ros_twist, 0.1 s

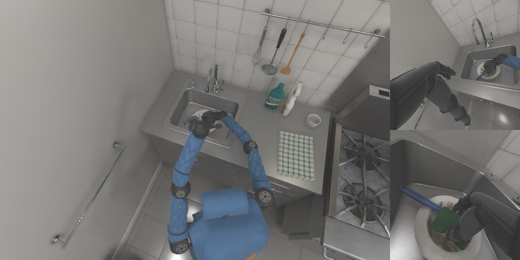R 809 -234 95, 2 19 -98, 97 22 7, 47, tips 17 14 124, 26 77 125, 6 77 125, -15 72 121. L 525 -34 577, 0 0 -100, -100 0 0, 96, tips 17 13 122, 29 -106 123, 6 -107 125, -18 -107 121. Camera 60 135 1491, 45 -16 -88, -39 -92 -4

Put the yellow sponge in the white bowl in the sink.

right_twist: {linear: {x: 0.004, y: 0.000, z: -0.057}, angular: {x: 0.00, y: 0.00, z: 0.00}}
right_gripper: {position: 0.031}
right_thumb: {thumb_x: 0.000, thumb_y: 0.000, thumb_z: 0.000}
right_index: {index_x: 0.000, index_y: 0.000, index_z: 0.000}
right_middle: {middle_x: 0.000, middle_y: 0.000, middle_z: 0.000}
right_ring: {ring_x: 0.000, ring_y: 0.000, ring_z: 0.000}
left_twist: {linear: {x: 0.000, y: 0.000, z: 0.000}, angular: {x: 0.00, y: 0.00, z: 0.00}}
left_gripper: {position: 0.096}
left_thumb: {thumb_x: 0.000, thumb_y: 0.000, thumb_z: 0.000}
left_index: {index_x: 0.000, index_y: 0.000, index_z: 0.000}
left_middle: {middle_x: 0.000, middle_y: 0.000, middle_z: 0.000}
left_ring: {ring_x: 0.000, ring_y: 0.000, ring_z: 0.000}
